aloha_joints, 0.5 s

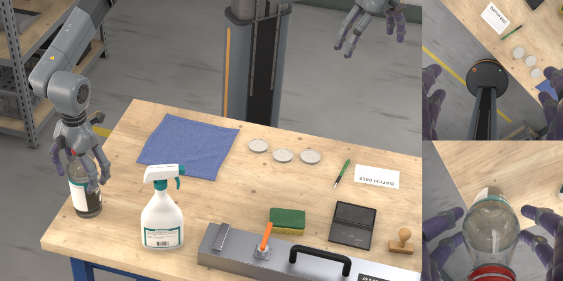R joints -41 102 -2 42 -49 69 104, 435 -868 1039, 3 -1 -100, 91 41 2, 87, tips 22 -53 176, 22 53 176, -22 53 176, -22 -53 176. L joints 99 21 -81 87 -82 102 -23, 530 -59 1275, 0 0 -100, 0 -100 0, 151, tips 22 88 176, 22 -88 176, -22 -88 176, -22 88 176. Torso joints 779. Camera 1713 -1195 2252, -67 37 -65, 47 88 2
[1.720, 0.373, -1.414, 1.521, -1.439, 1.787, -0.396, 1.00, 0.022, 0.088, 0.176, 0.022, -0.088, 0.176, -0.022, -0.088, 0.176, -0.022, 0.088, 0.176, -0.712, 1.778, -0.035, 0.728, -0.848, 1.204, 1.813, 0.57, 0.022, -0.053, 0.176, 0.022, 0.053, 0.176, -0.022, 0.053, 0.176, -0.022, -0.053, 0.176, 0.779]

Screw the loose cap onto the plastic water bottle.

[1.721, 0.362, -1.416, 1.510, -1.440, 1.788, -0.397, 1.00, 0.022, 0.088, 0.176, 0.022, -0.088, 0.176, -0.022, -0.088, 0.176, -0.022, 0.088, 0.176, -0.725, 1.782, -0.045, 0.742, -0.855, 1.215, 1.827, 0.57, 0.022, -0.052, 0.176, 0.022, 0.053, 0.176, -0.022, 0.053, 0.176, -0.022, -0.053, 0.176, 0.778]
